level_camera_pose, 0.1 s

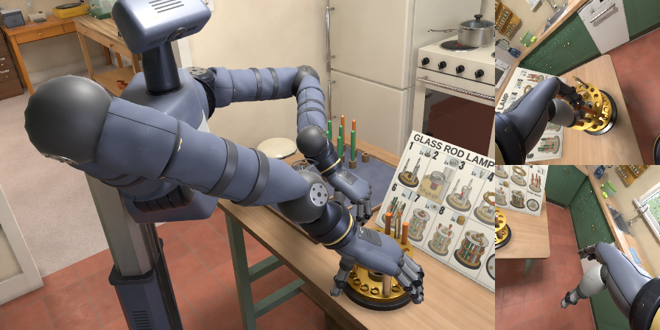R 142 552 541, 0 100 0, 100 0 -3, 96, tips 15 -12 123, 21 106 124, 4 106 125, -13 107 122, -28 104 102. L 180 692 894, 4 100 -1, -80 3 60, 5, tips 15 -35 124, 24 -56 125, 6 -54 126, -10 -43 56, -22 -42 50. Base. Camera 892, -5 49 87, 99 11 0
R535638385500600500600500497096t500500500i500500500m500500500r500500500l500500500 L545673474504600499420503560005t500500500i500500500m500500500r500500500l500500500 B500500500

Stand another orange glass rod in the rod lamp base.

L545676474504600499420503560000t502492498i498507498m500503499l501501501
